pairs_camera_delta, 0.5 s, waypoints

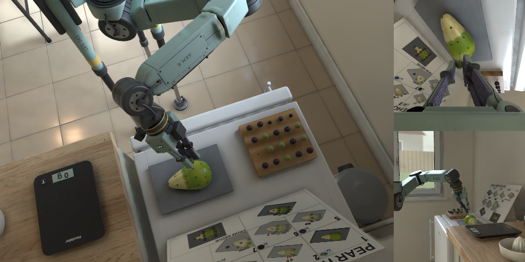R -21 75 754, 46 60 66, 20 -79 58, 16. Base. Camera 1699, -6 -32 -94

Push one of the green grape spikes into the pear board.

position x=+2 y=+3 z=+4 rotation rx=-0.5 ry=+0.1 rz=+0.5 grip=-3 | base forward=+0 left=+0 turn_left=+0.0
